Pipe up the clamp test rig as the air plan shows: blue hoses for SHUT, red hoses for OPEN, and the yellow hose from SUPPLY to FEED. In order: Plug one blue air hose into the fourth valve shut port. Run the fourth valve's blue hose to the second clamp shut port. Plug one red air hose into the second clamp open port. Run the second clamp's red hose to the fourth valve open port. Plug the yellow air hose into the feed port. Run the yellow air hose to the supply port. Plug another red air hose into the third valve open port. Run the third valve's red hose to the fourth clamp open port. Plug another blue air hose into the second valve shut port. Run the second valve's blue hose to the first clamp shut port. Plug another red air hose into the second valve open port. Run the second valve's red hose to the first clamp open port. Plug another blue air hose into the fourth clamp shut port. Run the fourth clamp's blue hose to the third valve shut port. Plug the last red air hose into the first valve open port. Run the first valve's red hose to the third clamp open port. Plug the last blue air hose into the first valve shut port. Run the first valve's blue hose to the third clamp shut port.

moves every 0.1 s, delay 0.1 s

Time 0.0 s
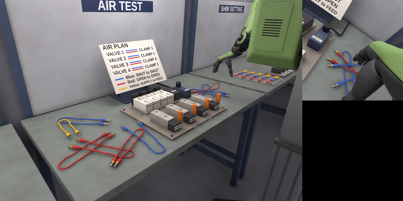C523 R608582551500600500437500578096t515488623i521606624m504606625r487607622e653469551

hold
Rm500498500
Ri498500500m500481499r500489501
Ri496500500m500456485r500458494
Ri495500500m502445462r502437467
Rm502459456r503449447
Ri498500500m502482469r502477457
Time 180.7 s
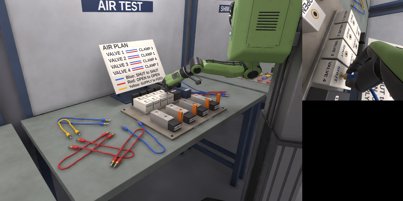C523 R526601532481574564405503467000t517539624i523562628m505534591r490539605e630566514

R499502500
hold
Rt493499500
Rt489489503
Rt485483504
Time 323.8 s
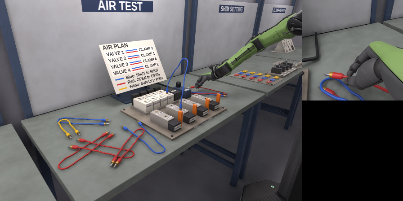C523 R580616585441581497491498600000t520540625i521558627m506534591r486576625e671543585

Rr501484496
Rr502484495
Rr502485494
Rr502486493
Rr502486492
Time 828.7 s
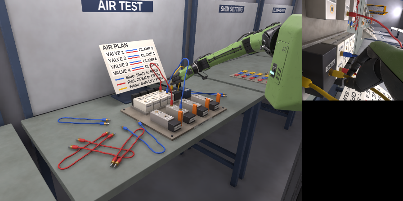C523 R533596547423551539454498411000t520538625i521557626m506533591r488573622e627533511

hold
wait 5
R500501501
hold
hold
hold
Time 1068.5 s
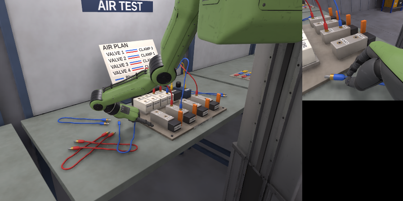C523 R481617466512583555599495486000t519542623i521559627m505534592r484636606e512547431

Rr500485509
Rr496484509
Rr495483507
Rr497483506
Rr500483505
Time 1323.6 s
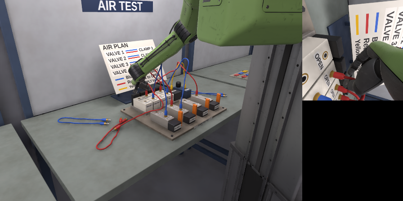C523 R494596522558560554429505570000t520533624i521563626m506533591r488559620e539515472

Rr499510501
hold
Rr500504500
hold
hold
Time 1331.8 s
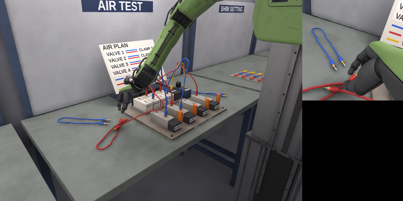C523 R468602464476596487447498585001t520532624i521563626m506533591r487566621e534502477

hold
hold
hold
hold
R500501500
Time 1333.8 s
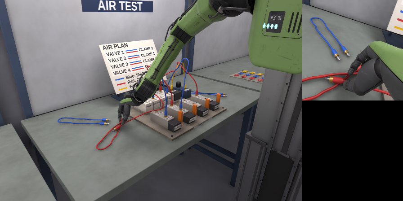C523 R468617464475596488448498585001t520532624i521563626m506533591r487566621e535517477

R500506501
R500507502
R500508501500500499500
R500507501
R501505500
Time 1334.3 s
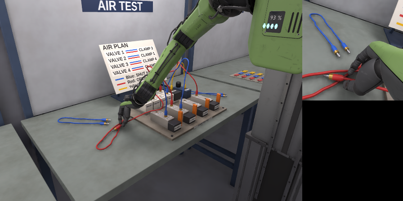C523 R468620465477596487448498585001t520532624i521563626m506533591r487566621e537522475

R501504500
R501503500
R500501500500500500500
R500500500
hold
hold
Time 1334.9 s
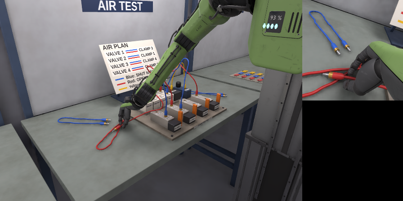C523 R468622465477597487448499585001t520532624i521563626m506533591r487566621e539524474

Rt500508500i500492500
hold
Ri500492500
hold
hold
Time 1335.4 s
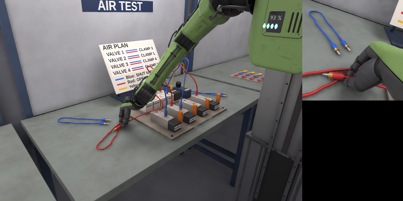C523 R468622465477597487448499585000t520538625i521557626m506533591r487566621e539524474

hold
hold
hold
hold
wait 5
Rr500489498
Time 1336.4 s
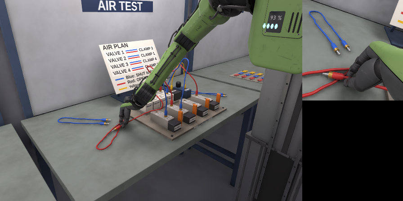C523 R468622465477597487448499585000t520537625i521556626m506533591r487566621e539524474

Rr501485494
Rr501485494
Rr502486492
Rr501489492
hold
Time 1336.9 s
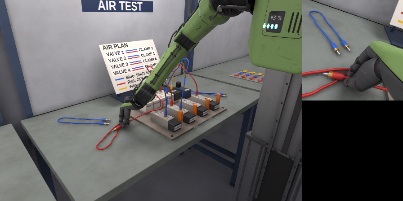C523 R468622465477597487448499585000t520537625i521556626m506533591r489546614e539524474

hold
hold
hold
hold
hold
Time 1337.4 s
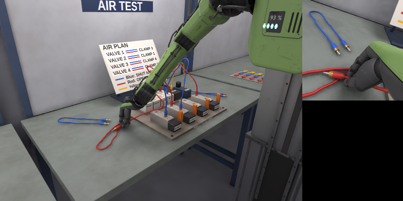C523 R468622465477597487448499585000t520537625i521556626m506533591r488542610e539524474

hold
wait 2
R500499500
R500497500
R501494500
R501493499500500501500
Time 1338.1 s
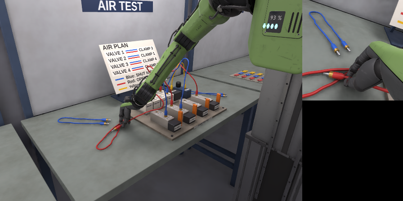C523 R468621465477596487448499585000t520537625i521556626m506533591r488542610e538523475

R501493499
R500493499
R500495500
R500496500
R500496500
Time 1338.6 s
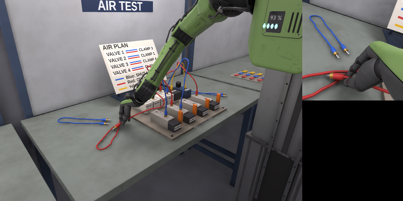C523 R469618465476596487448498585000t520537625i521556626m506533591r488542610e536518476

R500496500500500500500
hold
hold
hold
hold
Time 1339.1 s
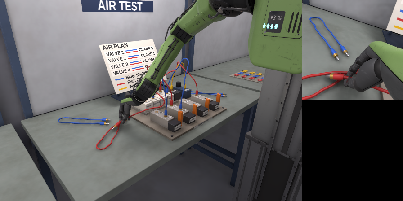C523 R468616465476596487447498585000t520537625i521556626m506533591r488542610e534516477

hold
R500497500
R500491500e499491500
R500483499e501483500
R501476499e499476500
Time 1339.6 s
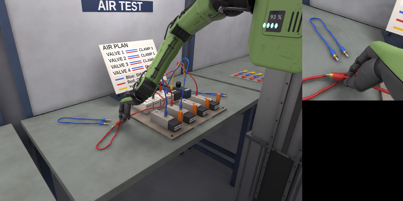C523 R468615465475596487448498585000t520537625i521556626m506533591r488542610e534514477

R501474499e496472501
R500475500e496473501
R499479500e500480500
R500486500e506490498
hold
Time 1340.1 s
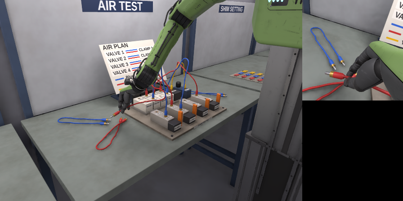C523 R468602465475596487447498585000t520537625i521556626m506533591r488542610e533501477

hold
hold
hold
hold
hold
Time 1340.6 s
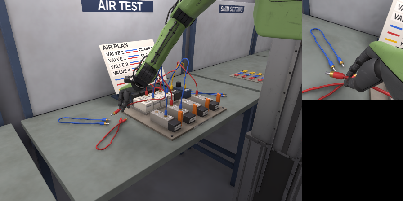C523 R469601465476596487448498585000t520537625i521556626m506533591r488542610e535500477

hold
R501499498501497499500
R502499497502494497500
R503500497502493497500
R504500496503492496500
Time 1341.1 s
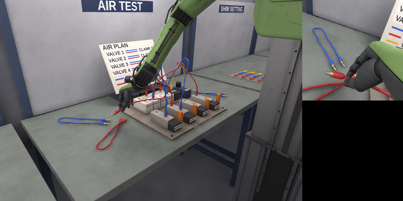C523 R469600465478597488444498583000t520537625i521556626m506533591r488542610e534499477

R504499496503491496500
R504498496503491496500
R504498496504491496500
R504499496504491496500
R504499497504491496500
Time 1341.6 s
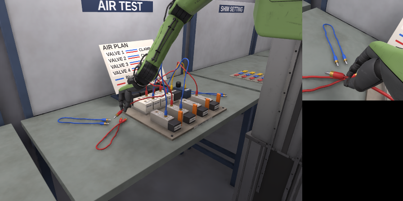C523 R471600463487599491431498572000t520537625i521556626m506533591r488542610e532497478

R504498497504491496500
R503498497504491496500
R503498497504492496500
R503497497505492496500
R503497497505492496500
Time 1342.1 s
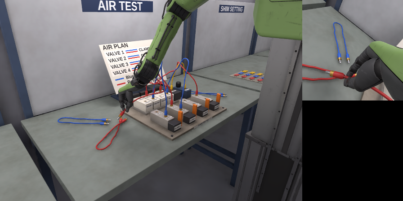C523 R473599461495600497420498560000t520537625i521556626m506533591r488542610e530494478

R503497497505492496500
R502497498505492497500
R502497498506492497500
R503496498506492497500
R502495498506492497500
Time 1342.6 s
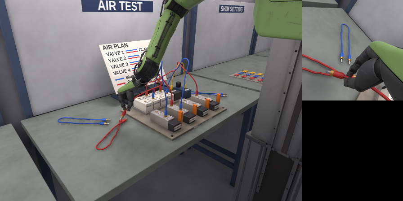C523 R475598461501600507411498546000t520537625i521556626m506533591r489542610e528491478

R502495498507493497500
R502496498507493497500
R502495499507493497500
R501494499507493497500
R501494500507494497500
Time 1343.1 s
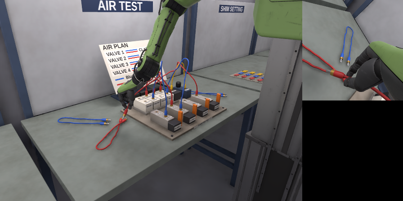C523 R476595460505598521406498533000t520537625i521556626m506533591r489542610e525489477

R501494500508494497500
R501493500509494497500
R502492500509495498500
R502492500508495498500
R501492500509495498500
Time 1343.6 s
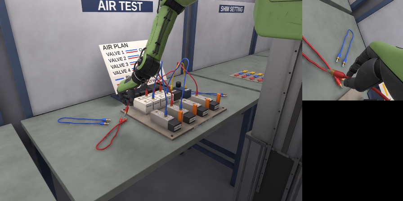C523 R476591461506593536402498522000t520537625i521556626m506533591r489542610e524488477

R501491501509496498500
R502490501509496498500
R502489501510496498500
R502488501510497498500
R502487501510498498500
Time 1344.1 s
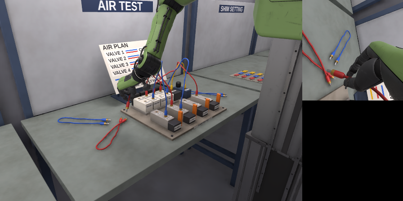C523 R477586462506585552401499513000t520537625i521556626m506533591r489542610e522488477

R501487501510499498500
R501487501510500499500
R501487502509501499500
R501487502509501499500
R501486502508502500500
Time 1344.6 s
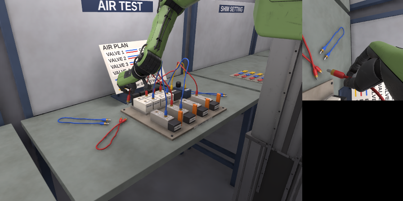C523 R478578463508574566401500512000t520537625i521556627m506533591r489542610e523490476

R501486502508503500500
R501486502508504500500
R501486503507505501500
R501488503506504502500
R501490502504504502500
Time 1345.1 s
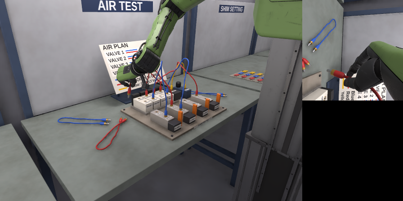C523 R478571465512564576402497518000t520537625i521556627m506533591r489542610e524493476

R500494501503503501500
hold
R500499500
hold
hold
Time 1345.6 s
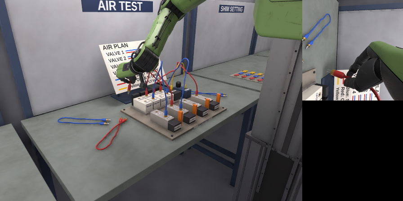C523 R479568466514561578403495522000t520537625i521556627m506533591r489542610e524495476

hold
R503503501
R506505502500501499500
R508506503499503498500
R508507504499503499500
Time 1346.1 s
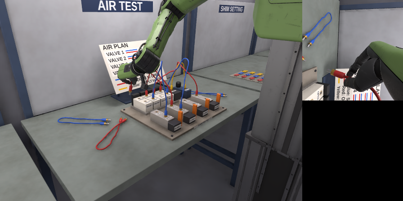C523 R480569467516561577403496523000t520537625i521556627m506533591r489542610e525495476

R508507504499503499500
R509507503499503498500
R508507503499503498500
R508507504500503499500
R509507504500503499500
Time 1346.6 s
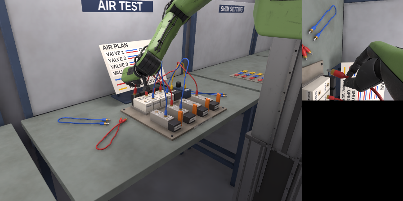C523 R485574469522562575404499529000t520537625i521556627m506533591r489542610e529498476

R509507504500502499500
R509507504499503498500
R509507504499503498500
R508507503499503499500
R508507504499503498500
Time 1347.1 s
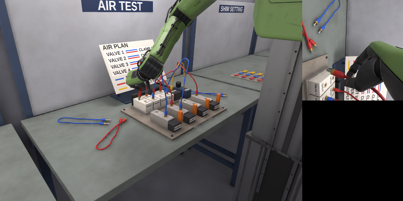C523 R490578471527562574406501533000t520537625i521556627m506533591r489542610e533501476

R509507504499503498500
R509507504499503499500
R509507503499503499500
R508506503500503498500
R508506503500503498500
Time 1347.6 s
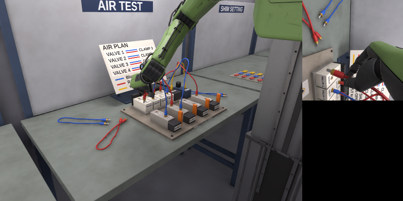C523 R495582473533562571408504539000t520537625i521556627m506533591r489542610e537504476

R509507504499503498500
R509507504499503499500
R509507504499503499500
R509507504499503498500
R509507504500503498500
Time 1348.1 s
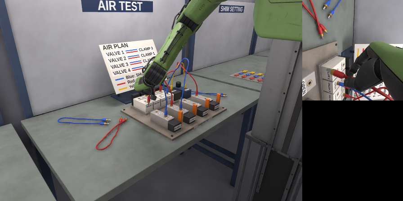C523 R500586475538561569410507543000t519537625i521556627m506533591r489542610e541507476

R509506503500503499500
R509506503499503499500
R509507504499502498500
R509507504500502498500
R508506503500503499500
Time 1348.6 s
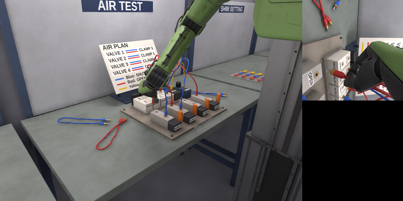C523 R505590477543560567413509548000t519537625i521556627m506533591r489542610e544509475

R506505503500503499500
R504503502
hold
hold
hold
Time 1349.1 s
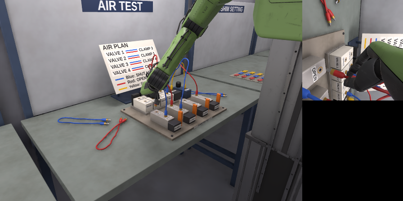C523 R507591478546560566414510550000t519537625i521556627m506533591r489542610e546511474

hold
R500500500500501500500
R499501501501502499500
R499502501501503499500
R499503501502504499500
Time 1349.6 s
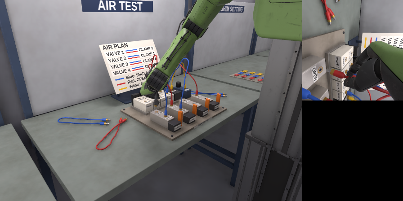C523 R507592479547559566415510552000t519537625i521556627m506533591r489542610e546512474

R499503501502505498500
R500503501502504498500
R500502500502504498500
R500502499502504498500
R500503499501504499500
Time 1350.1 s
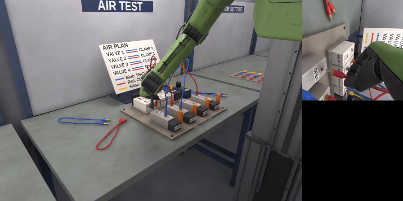C523 R507593479555555563420511559000t519537625i521556626m506533591r489542610e546517471

R500502499501503499500
R500501499500502499500
R500501499500502499500
hold
R500500499
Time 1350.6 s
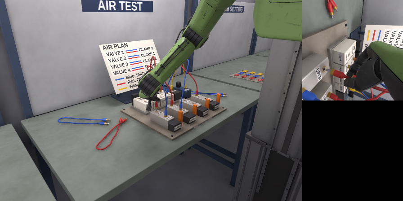C523 R507595478559553561423512563000t519537625i521556626m506533591r489542610e546521468

hold
hold
R501501501500501500500
R501503502
R501505502500502500500
R500505501500503500500
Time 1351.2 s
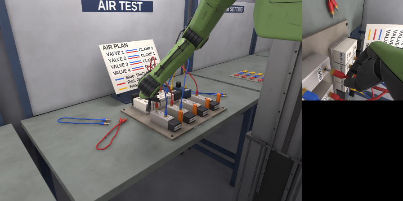C523 R508596479559553561424512564000t519537625i521556626m506533591r489542610e546521468

R500504500
R500503500500501500500
R500501500500501500500
hold
hold
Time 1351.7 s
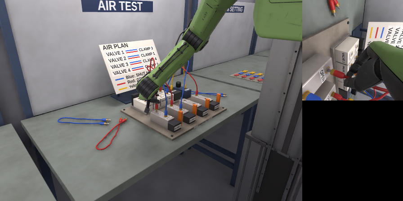C523 R508597479561553559426512566000t519537625i521556626m506533591r489542610e546523466

Rt501509497i500497498
Ri500496498
Ri500495498
Ri500492497r501498499
R500500500
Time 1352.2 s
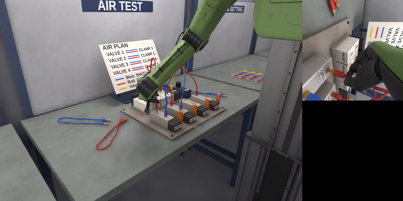C523 R508597479561553559426512566000t520539624i521557626m506533591r489542610e546523466

hold
hold
hold
hold
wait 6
R500501500
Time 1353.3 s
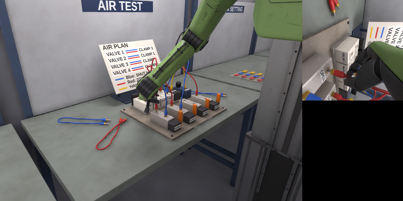C523 R508597479561553559426512566000t520539624i521557626m506533591r489542610e546523466

R500505500e500504499
R500508500e500508500
R500507500
hold
Ri500492497
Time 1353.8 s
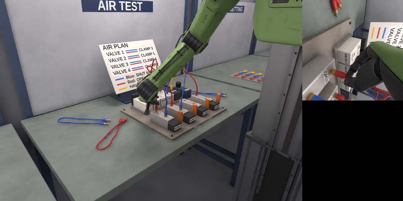C523 R508599479562553559426512567000t520539624i521557626m506533591r489541610e546526466

hold
hold
R501502501
R502502501
R502503500
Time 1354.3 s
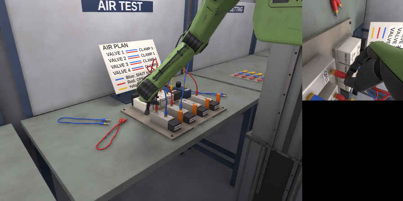C523 R508600479562553559426512567000t520539624i522556626m506533591r489541610e546525466

R501503500500501500500
Ri499490496
Ri498488495
hold
R501502501
hold
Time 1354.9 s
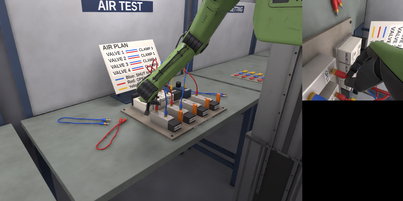C523 R508600479562553558427512567000t519539624i520556625m506533590r489541609e546526466

hold
R500503501
R500505501e501504500
hold
hold
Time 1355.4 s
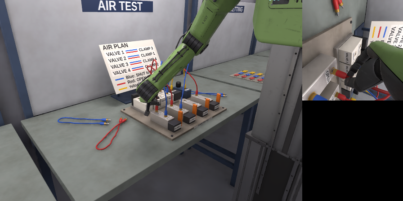C523 R508601479562552558427512567000t519539624i520556625m506533590r489541609e546526466

hold
hold
R501504501
R501505501
R500506501e501504500
hold
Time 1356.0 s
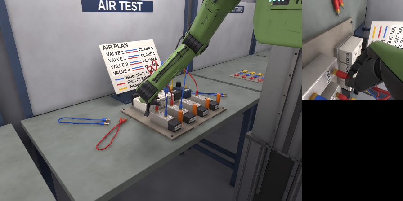C523 R508601479562552558427512567000t519539624i520556625m506533590r489541609e546527466

hold
hold
hold
R501503501
R501505501
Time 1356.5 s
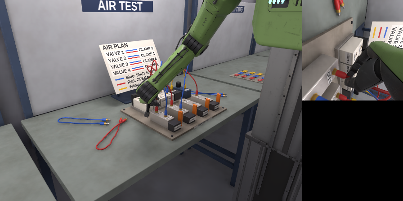C523 R508601479562552558427512567000t519539624i520556625m506533590r489541609e546528466

R501506501
hold
hold
R501504501
R501501501
R501496501e501494501
